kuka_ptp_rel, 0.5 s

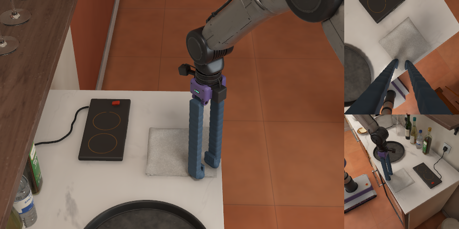R joints 55 46 94 0 40 -10, 465 -617 938, 0 0 -100, -71 -71 0, 33. Torso joints 266. Camera 508 482 2085, 3 -75 -66, -100 -3 -1

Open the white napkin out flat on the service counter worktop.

PTP_REL {A1 -3.43, A2 -3.81, A3 9.34, A4 0.05, A5 -5.54, A6 3.39}
